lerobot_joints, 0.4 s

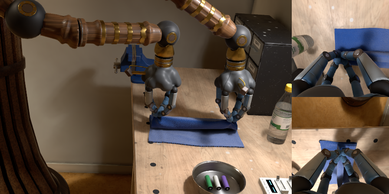R joints -17 55 -63 53 48 -87 -26, 650 260 950, -1 0 -100, 2 100 0, 0, tips 0 -7 177, 11 4 178, -2 10 177, -11 0 174. L joints -9 82 123 56 -97 -52 41, 842 440 949, 13 3 -99, 0 -100 -3, 2, tips 0 14 177, 9 2 178, -1 -8 177, -11 1 175. Torso joints 545. Camera 1332 -630 1586, -57 68 -46, 74 67 8
{"right_j1.pos": -17.3, "right_j2.pos": 55.5, "right_j3.pos": -63.3, "right_j4.pos": 52.7, "right_j5.pos": 47.8, "right_j6.pos": -87.3, "right_j7.pos": -26.3, "right_grip.pos": 0, "right_thumb_x.pos": 0.0, "right_thumb_y.pos": -6.6, "right_thumb_z.pos": 177.3, "right_index_x.pos": 10.6, "right_index_y.pos": 4.4, "right_index_z.pos": 178.0, "right_middle_x.pos": -2.0, "right_middle_y.pos": 9.6, "right_middle_z.pos": 176.6, "right_ring_x.pos": -10.6, "right_ring_y.pos": 0.2, "right_ring_z.pos": 173.7, "left_j1.pos": -9.3, "left_j2.pos": 82.3, "left_j3.pos": 122.7, "left_j4.pos": 56.2, "left_j5.pos": -97.3, "left_j6.pos": -52.4, "left_j7.pos": 41.1, "left_grip.pos": 1, "left_thumb_x.pos": 0.0, "left_thumb_y.pos": 13.6, "left_thumb_z.pos": 176.6, "left_index_x.pos": 8.8, "left_index_y.pos": 1.6, "left_index_z.pos": 178.1, "left_middle_x.pos": -1.4, "left_middle_y.pos": -7.9, "left_middle_z.pos": 177.1, "left_ring_x.pos": -10.9, "left_ring_y.pos": 1.0, "left_ring_z.pos": 175.0, "t1.pos": 545.3}

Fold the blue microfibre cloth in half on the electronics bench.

{"right_j1.pos": -18.7, "right_j2.pos": 54.4, "right_j3.pos": -63.3, "right_j4.pos": 48.4, "right_j5.pos": 47.0, "right_j6.pos": -83.4, "right_j7.pos": -28.1, "right_grip.pos": 0, "right_thumb_x.pos": 0.0, "right_thumb_y.pos": 20.9, "right_thumb_z.pos": 156.0, "right_index_x.pos": -29.7, "right_index_y.pos": 0.4, "right_index_z.pos": 143.4, "right_middle_x.pos": 0.2, "right_middle_y.pos": -27.3, "right_middle_z.pos": 145.6, "right_ring_x.pos": 20.1, "right_ring_y.pos": -0.5, "right_ring_z.pos": 148.4, "left_j1.pos": -7.8, "left_j2.pos": 79.3, "left_j3.pos": 123.7, "left_j4.pos": 51.7, "left_j5.pos": -97.5, "left_j6.pos": -50.2, "left_j7.pos": 43.1, "left_grip.pos": 0, "left_thumb_x.pos": 0.0, "left_thumb_y.pos": -11.5, "left_thumb_z.pos": 158.8, "left_index_x.pos": -31.1, "left_index_y.pos": -0.2, "left_index_z.pos": 143.8, "left_middle_x.pos": -0.1, "left_middle_y.pos": 30.5, "left_middle_z.pos": 143.8, "left_ring_x.pos": 23.7, "left_ring_y.pos": -0.4, "left_ring_z.pos": 147.4, "t1.pos": 545.6}
